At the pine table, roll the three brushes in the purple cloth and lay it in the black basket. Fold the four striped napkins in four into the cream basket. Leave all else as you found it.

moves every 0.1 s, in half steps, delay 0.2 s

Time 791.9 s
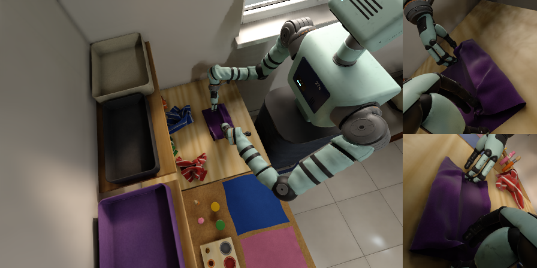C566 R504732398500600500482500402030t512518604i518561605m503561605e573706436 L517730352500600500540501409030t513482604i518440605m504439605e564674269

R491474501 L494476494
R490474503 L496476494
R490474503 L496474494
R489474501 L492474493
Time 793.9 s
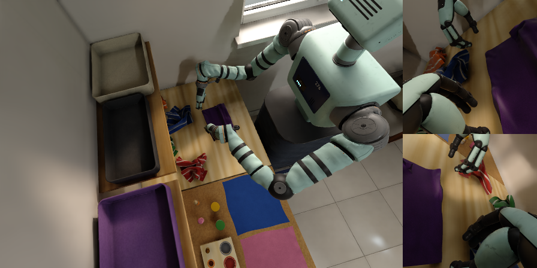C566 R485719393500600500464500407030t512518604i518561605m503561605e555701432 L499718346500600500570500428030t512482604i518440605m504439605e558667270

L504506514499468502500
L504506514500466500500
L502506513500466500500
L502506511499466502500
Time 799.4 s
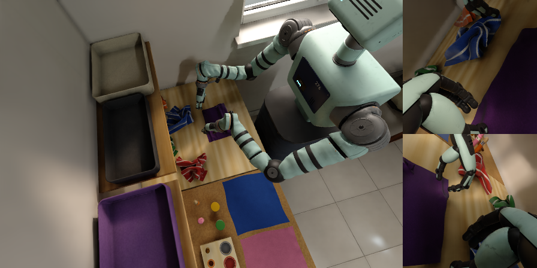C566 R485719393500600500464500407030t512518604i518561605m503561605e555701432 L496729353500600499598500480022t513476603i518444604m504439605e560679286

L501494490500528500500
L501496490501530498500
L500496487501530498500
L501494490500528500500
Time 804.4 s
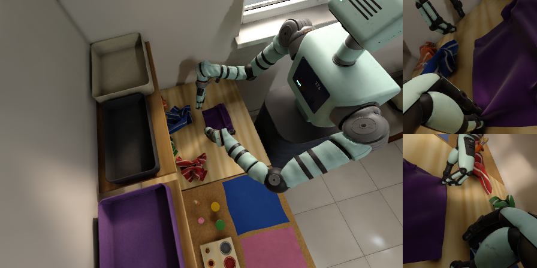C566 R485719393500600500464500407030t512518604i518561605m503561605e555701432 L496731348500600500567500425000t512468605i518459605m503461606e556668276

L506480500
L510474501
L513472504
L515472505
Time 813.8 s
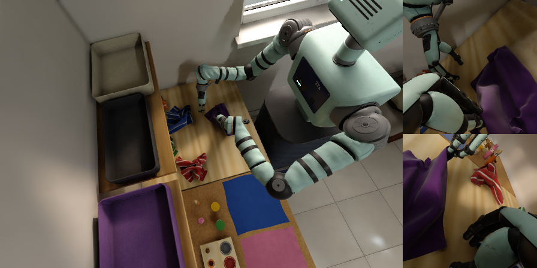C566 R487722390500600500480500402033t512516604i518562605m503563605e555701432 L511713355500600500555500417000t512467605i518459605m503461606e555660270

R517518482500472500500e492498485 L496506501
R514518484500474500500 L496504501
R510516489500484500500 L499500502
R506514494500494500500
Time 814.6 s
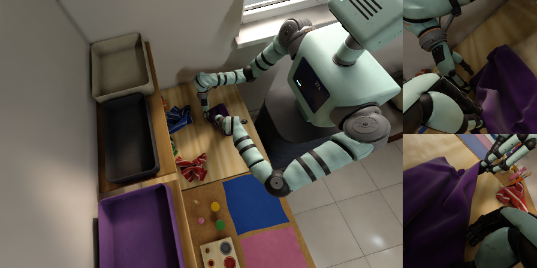C566 R491731386500600500507500400033t512516604i518562605m503563605e554701429 L509715356500600500555500417000t512467605i518459605m503461606e554661272

R503508499
R502506501
R502502501
Ri500500501
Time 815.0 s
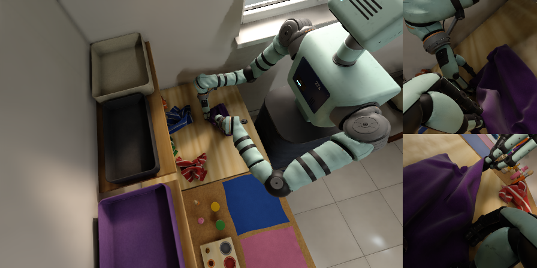C566 R491734385500600500507500400033t512516604i518562605m503562605e555701428 L509715356500600500555500417000t512467605i518459605m503461606e554661272

hold
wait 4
Rt500504500i500495500m500495500
Rt500505500
Ri500494500m500495500
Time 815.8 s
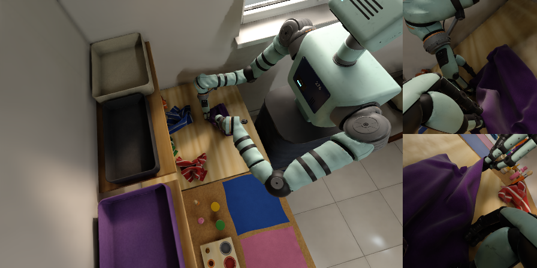C566 R491733385500600499507499400033t512516604i518562605m503563605e555701428 L509715356500600500555500417000t512467605i518459605m503461606e554661272

R502504501t500504500i500494500m500495500
Rt500504500i500494500m500495500
Ri500494500m500495500
R501504503t500504500i500493500m500495500
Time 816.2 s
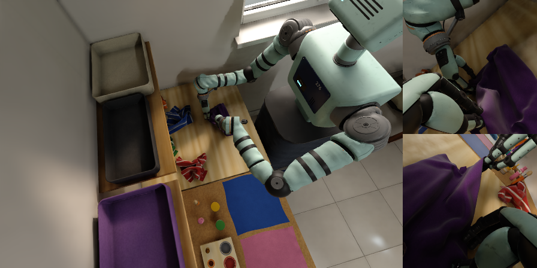C566 R491733385500600499507499400024t512521604i518558606m503557605e555701428 L509715356499600500555500417000t512467605i518459605m503461606e554661272

Rt500504500i500493500m500495500
Rt500504500i500493499m500495500
R503504503t500504500i500498499m500494500
Rt500504500m500494500
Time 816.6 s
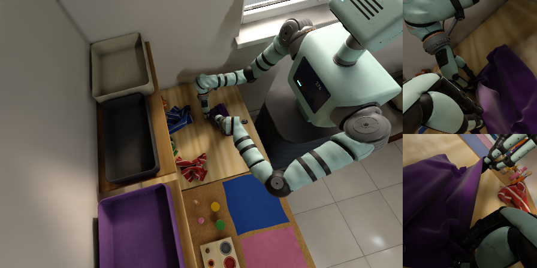C566 R491733384500600499507499400012t513525604i518551606m503550605e554701428 L509715356499600500555500417000t512467605i518459605m503461606e554661272

R502504501t500504500m500494500
Rt500505500m500494499
Rt500505500m500494500
Rt500505500m500495500
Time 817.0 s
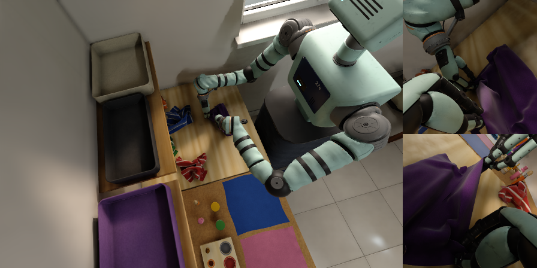C566 R491733385500600499507499400006t513528604i518549605m503545606e555701428 L509715356499600500555500417000t512467605i518459605m503461606e554661272

Rt500506500
Rt500507499
Rt500506498i500499500m500497499
Rt501510497i499495499m501496498
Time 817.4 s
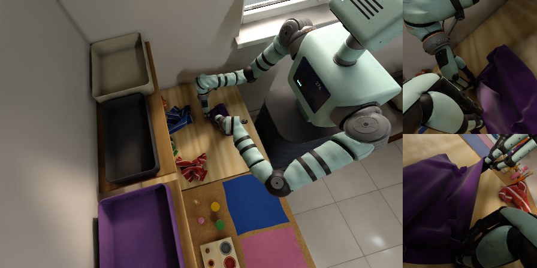C566 R491733385500600500507500400001t513531606i518549605m503540606e554701428 L509715356499600500555500417000t512467605i518459605m503461606e554661272

Rt501513495i499493498m501495497
hold
hold
Rt501514495i500495498m500494497
R504502501t502523490i500489495m501491495
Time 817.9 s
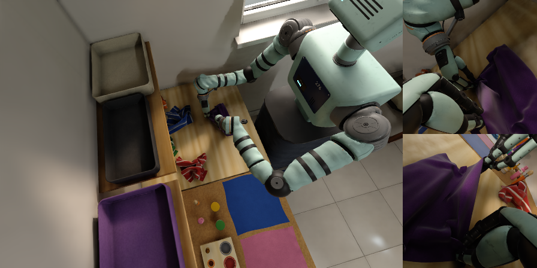C566 R491733384500600500507500400000t513533605i517546604m504540606e554701428 L509715356499600500555500417000t512467605i518459605m503461606e554661272

R503498503t503530485i499485493m501488494
R501492504m502489494
R501488504t502528485
R503484505
R505482504t501527485
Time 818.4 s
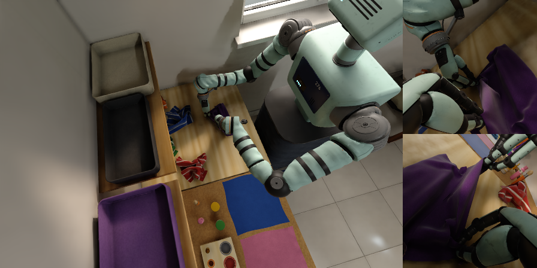C566 R491733385500600500507500400000t516536604i523545604m504536604e555701428 L509715356500600500555500417000t512467605i518459605m503461606e554661272

R505482504i493487494 L503498499
R506480508500504500500 L502498494
R511476512500510500500e508504507 L503498492
R512474515500512500500e512504508 L505498491
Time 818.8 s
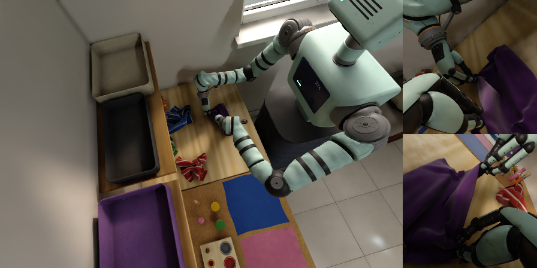C566 R492730386500600500506500400000t516537604i524545604m504536604e554701430 L509715356500600500555500417000t512467605i518459605m503461606e554661272

R512474515500512500500e511502512 L505498491
R514474515500510500500e510502514 L505496491
R513474513500510500500 L505498491
R513472513500512500500 L503498491
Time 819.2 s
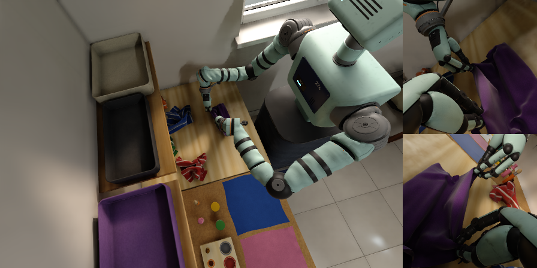C566 R494724389500600500497500400000t516537604i524545604m504536604e557701433 L510715354499600500555500417000t512466605i518459605m503461606e555661271

R512476515500510500500 L503496491
R508484509500506500500 Lt504470484
hold
R501498503i492485493
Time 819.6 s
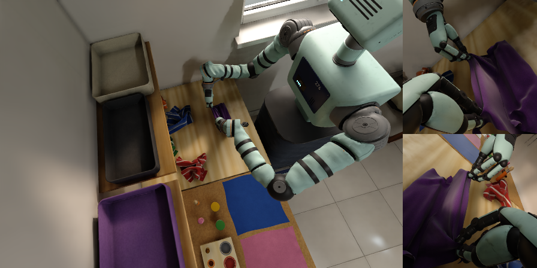C566 R496719392500600500489499401000t516537604i524546605m504536604e559702436 L510715353499600500555500417000t512466605i518458605m503461606e556661269

hold
hold
hold
hold
hold
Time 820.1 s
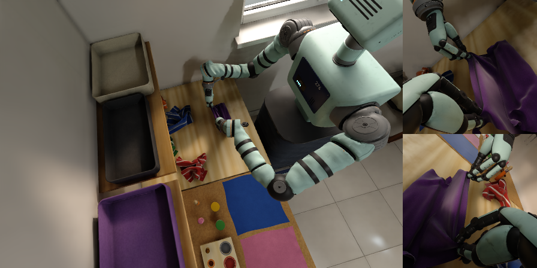C566 R496719392500600499489499401000t516539603i525546605m504535604e559702437 L510715353499600500555500417000t512466605i518459605m503461606e556661269

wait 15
R511494504500502500500 L513492498500504500500
R521490507500504500500 L525486500500506500500
R525488508500506500500 L529484501500508500500
R525488508500506500500i491485493 L529484501500508500500
R525490508503506499500 L529484501500508500500
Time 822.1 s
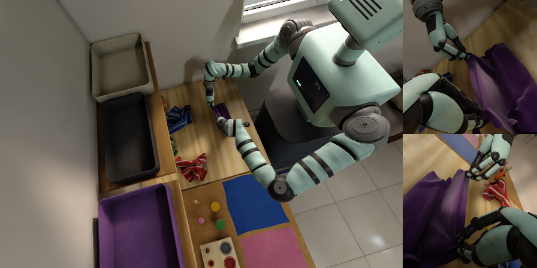C566 R499718393500600499487499401000t516539603i525546605m504535604e561702438 L512714353499600500554501416000t512466605i518458605m503461606e556661268

R522490510503506499500e515504505 L530486500500508500500
R522494510500504500500 L530492500498508499500
R523498508500504500500 L529500501498508499500
R523502508502506501500 L528504503500508500500
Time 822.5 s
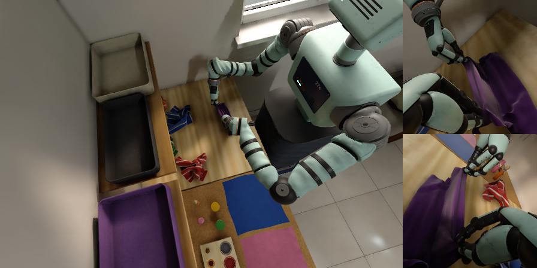C566 R504716394500600500482500402000t516541603i526547605m504534603e565703440 L518711354499600501549501413000t512465604i519458606m503461606e557659266

R523502508502506501500t502509494 L528504503501508498500
R523500508500506500500t501503499i496494497 L528502505501508498500
R523502506500506500500 L528504505500508500500
R523506506 L526508505500508500500
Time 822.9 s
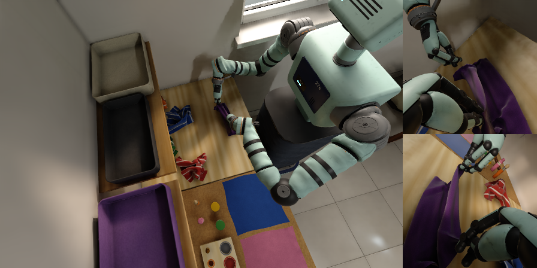C566 R509717396500600500478500403000t514557594i520537601m504529600e571704442 L524712355500600501543501410000t513464604i519457606m503461606e558660265

R521508505500502500500i498494496m500503500 L524512504498506499500
R520510505500504500500t503504497i498493496e524506491 L521516505500506500500
R520510503e525506489 L521516505500506500500
R520510503500502500500t502503498i497496498e523504493 L521514505500506500500
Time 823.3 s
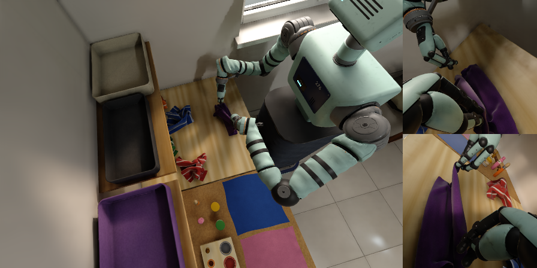C566 R513718397500600500474500403000t513557595i519538601m504530600e577705442 L529714356500600500539500408000t512464604i519457606m503461605e559662265

R520510505500504500500e525504494 L521514505500506500500
R521512505500504500500i498495497e528504493 L521518505500506500500
R521516505500504500500i500493496e530504491 L521522505500506500500
R522518503500504500500 L520522505500504500500
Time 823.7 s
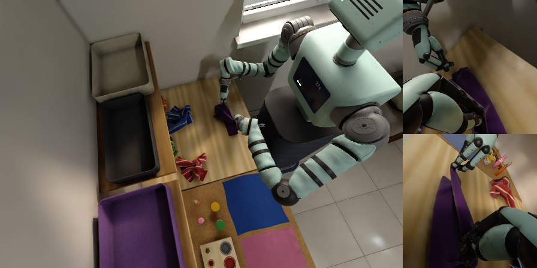C566 R517721398500600500472500404000t512558594i517537601m504531600e583707441 L534718357500600500534500406000t512464604i519457606m503461605e560665265

R520516503500504500500i499494497e528500503 L518520504500504500500
R514508503t504501499e514498509 L512510502
Re503498505 L506502500
hold
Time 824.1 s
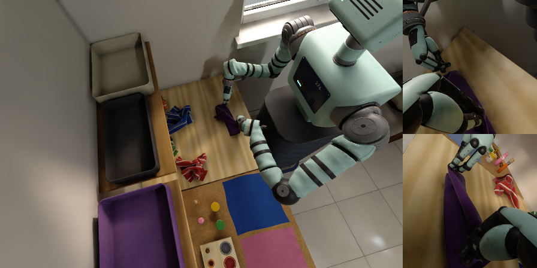C566 R522725399500600499469499405000t511558593i516536600m504532600e591707440 L538724358500600500531500405000t512465604i519457606m503461605e562669266

hold
hold
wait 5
R492484497
R481470494t503492504i500502500m500508502
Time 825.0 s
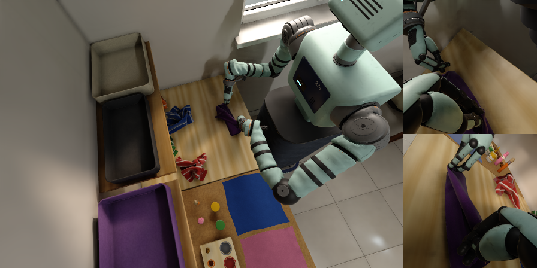C566 R522726399500600499469499405000t512558593i517536600m504532600e591707441 L538724358500600500530500405000t511465604i519458606m503461606e562669266

R479466493t500474510i501515504m499518505
R477468492500502500500t500462512i501526505m499532506
R466478482500506500500t497457512i501524505e458500486
R457488471500512500500t497458512e456502468
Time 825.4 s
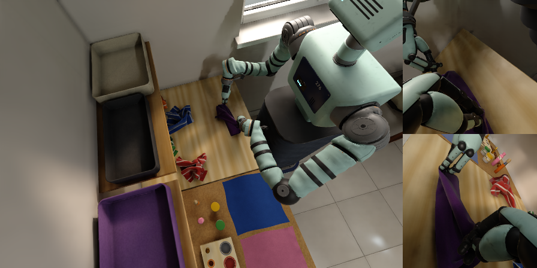C566 R519721398500600500469500405000t512558592i517537600m504533599e585706443 L538724358500600500530500405000t511465604i519458606m503461606e562669266

R452492467500516500500t497459512m499528509e458502462
R450492466500516500500t497459513m499528509e458500462
R451492464499514502500i500520505m499528510e460498463
R457492466499514502500m499527510e464498464
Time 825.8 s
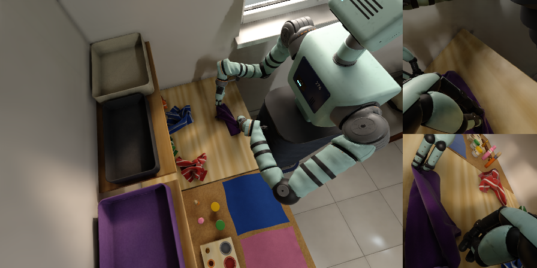C566 R509718393501600500461500408000t513556591i518540600m504535595e575706438 L538724358500600500530500405000t511465604i519458606m503461606e562669266

R475492481m499528511e478498478
R494494494501504503500
hold
hold
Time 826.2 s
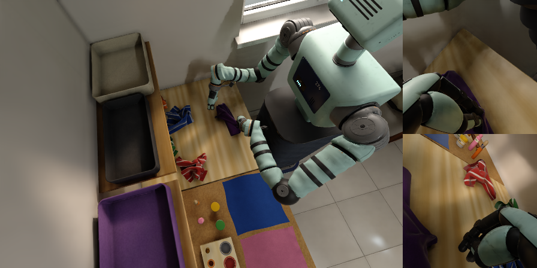C566 R500717386501600499453500412000t513556590i518540600m504535593e568706431 L538724358500600500530500405000t511465604i519458606m503461606e562669266

Rm499527510
Rm499528512
hold
hold
Rm499527510
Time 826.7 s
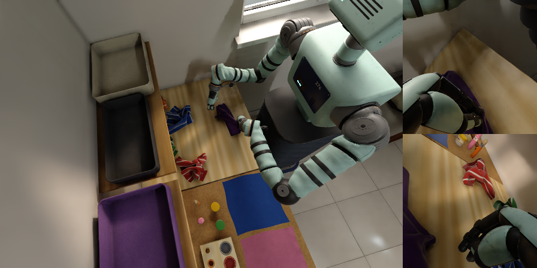C566 R500717386500600500452500412000t513556590i518540600m504535593e568706431 L538724358500600500530500405000t511465604i519458606m503461606e562669266

Rm499528511
hold
hold
hold
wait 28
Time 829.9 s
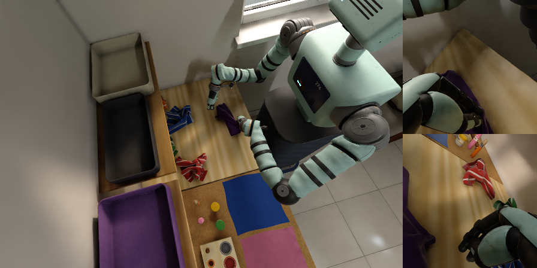C566 R500717386500600500453500412000t513555591i518540600m504535593e568706431 L538724358500600500530500405000t511465604i519458606m503461606e562669266

Rt504495504i500499501m500504505
Rt507508494
hold
Rt506507494i500504503m500506506
Rt505505495m500506506
Rt505505496i499503503
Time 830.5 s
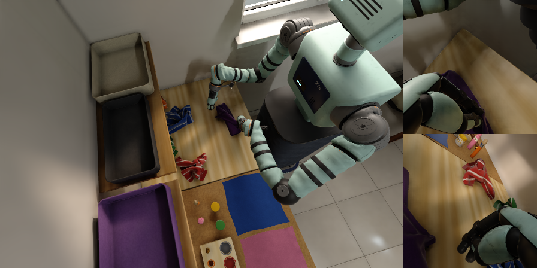C566 R500717386500600500452500412000t514558590i518538601m504535595e568706431 L538724358500600500530500405000t511465604i519458606m503461606e562669266

Rm500507506
Ri499502501
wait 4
Ri499503502m500504502
Ri499508502m500512506
Ri499508501m500510504
Ri499511503m500512506
Ri499514504m500512506
Ri499515504m500513506
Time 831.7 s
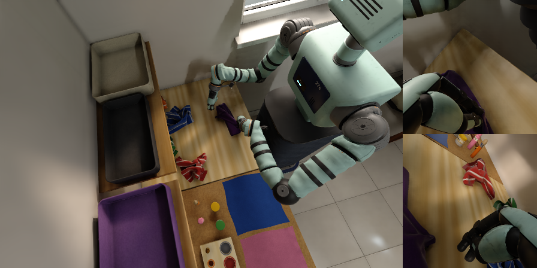C566 R500717386500600500452500412000t514560590i518541602m504536597e568706431 L538724358500600500530500405000t511465604i519458606m503461606e562669266

Rm500513506
Rm500513506
Ri499515504m500513507
Rm500513507
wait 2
Rt502485509i499492495m500496494
Rt500476513
Rt501478511
Rt501478510
Rt499473512
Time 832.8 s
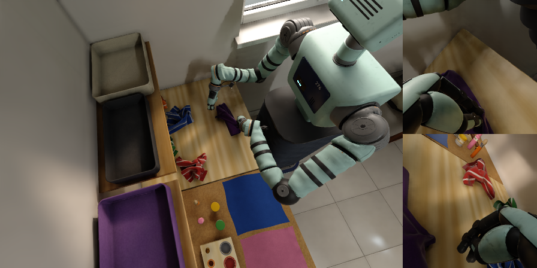C566 R500717386500600500452500412000t513556593i518537599m504533592e568706431 L538724358500600500530500405000t511465604i519458606m503461606e562669266

Rt498472512i499499499
Rt498472512
Rt499472512
Rt499471512
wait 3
Rt500478510i500497496m501495492
Rt501476510i499495496m501492491
Ri500495496m500493491
Rt500471511i499496495m500494491
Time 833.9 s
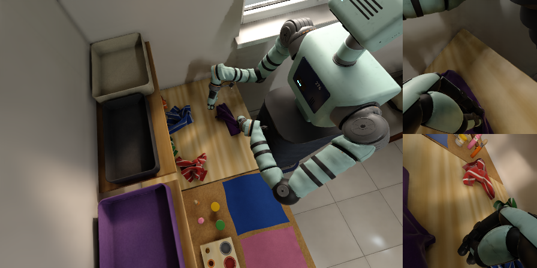C566 R500717386500600500452500412000t512553594i517534597m504531591e568706431 L538724358500600500530500405000t511465604i519458606m503461606e562669266

Rt499471511i500497496
Rt499471511i500497496
Rt499471510i500497495
Rt499470510
Rt499470510i500497495m500496492
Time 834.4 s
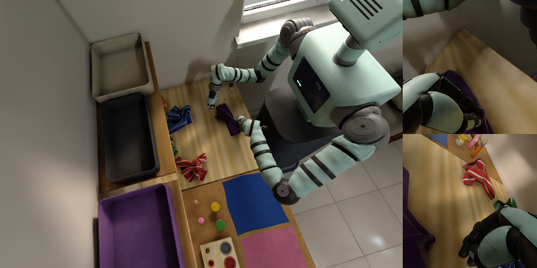C566 R500717386500600500453500412000t512549596i517531593m504528588e568706431 L538724358500600500530500405000t511465604i519458606m503461606e562669266

Rt499470511i500496495m500495493
hold
Rt499470509i499496494
Rt499470508i500497496m500500497
Ri499496494m500495492
Ri499495494m500494491
hold
hold
Rt500472506
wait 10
Rt501482505i500502504m500506503
Rt502481505
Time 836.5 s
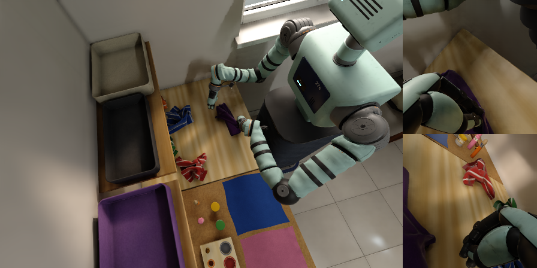C566 R500717386500600500453500412000t511545600i516530591m504527589e568706431 L538724358500600500530500405000t511465604i519458606m503461606e562669266

Rt501476506i501503504m500506502
Rt499471508
Rt498471508
Rt498471508
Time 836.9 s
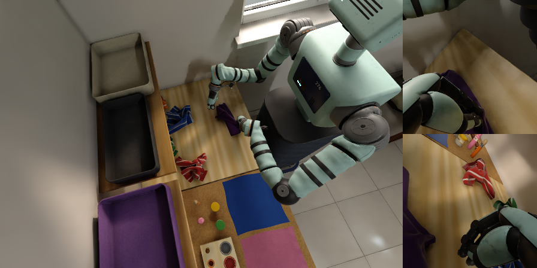C566 R500717386500600500453500412000t512546599i517532595m504530591e568706431 L538724358500600500530500405000t511465604i519458606m503461606e562669266

Rt499471507
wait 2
Rt502481504i502518509m500519512
Rt502476504i502523509m500526512
Rt502474505i502528509m500529512
Rt501466506i501532507m499531509
Rt500464508i502535508m499535510
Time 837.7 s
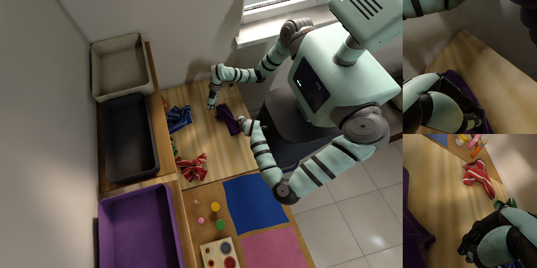C566 R500717386500600500453500412000t512546598i517536598m504536596e568706431 L538724358500600500530500405000t511465604i519458605m503461606e562669266

Rt499457508i502538508m499535510
Rt499451509i503548508m499540511
Rt500449508i502544508m500542511
Rt499448508m500542511
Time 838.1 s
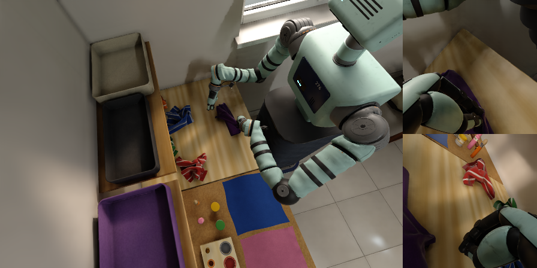C566 R500717386500600500453500412000t512547597i517538598m504541595e568706431 L538724358500600500530500405000t511465604i519458606m503461606e562669266

Rt500454502i499530496m500534505
Rt501480497m500515499
hold
hold
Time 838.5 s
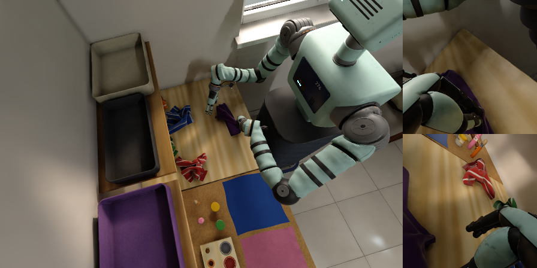C566 R500717386500600500453500412073t512497605i519582606m504583606e568706431 L538724358500600500530500405000t511465604i519458606m503461606e562669266

Rt500497499
hold
hold
hold
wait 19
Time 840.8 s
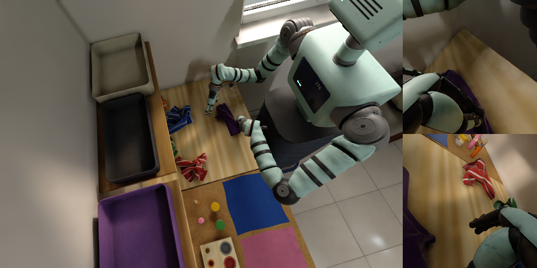C566 R500717386500600500452500412080t512489603i518588605m504589606e568706431 L538724358500600500530500405000t511465604i519458605m503461606e562669266

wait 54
R506506496500488500500t500510502i499495501m500496500
R510514491500476500500t500515502i499489501m500490500
R510516491500472500500t500516501i500488500m500489499
R510516491498474499500t500511500m500489500
R510514491498474499500t500509500i500493499m500488500
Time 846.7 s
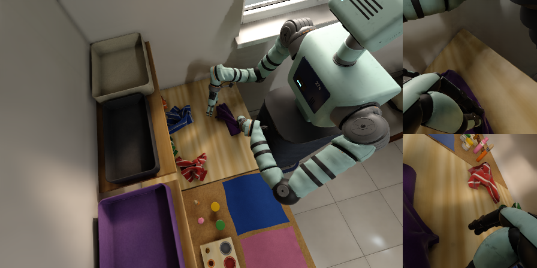C566 R501719386500600500461500408075t512496605i518583606m504585606e568706432 L538724358500600500530500405000t511465604i519458605m503461606e562669266

R511514491500472500500i500490500m500488500e491498497
R511516491500472500500t500506500i500494500m500489500
R512516489500474500500i500495500m500495500
R510514491500474500500i500496500m500497500
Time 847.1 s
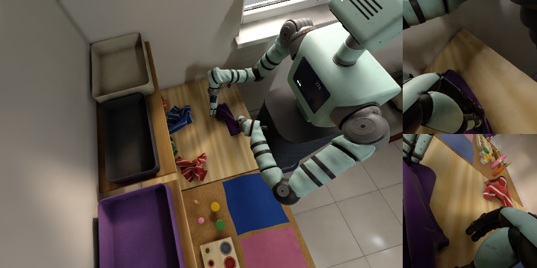C566 R503723384500600500481500402049t513509605i518571605m504571605e566705432 L538724358500600500530500405000t511465604i519459605m503461606e562669266

R509514492500474500500t500499500i500499500
R509516492500484500500t501506499i500495499m500496499
R508516494t500502500i500499500m500499500
R506516496t500505499i500496500m500498500
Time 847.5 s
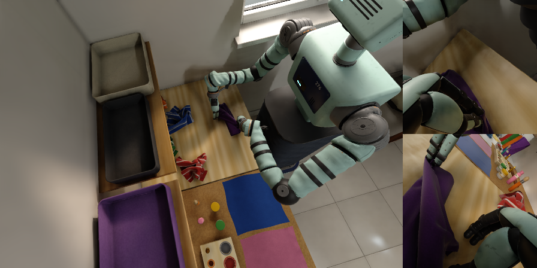C566 R504727382500600500501500400040t513512605i518565605m504565605e564704433 L538724358500600500530500405000t511465604i519459605m503460606e562669266

R505516497t500499500i500501500m500501500
R503512499t500499500
R503508499i500501500
R502504501e504502489
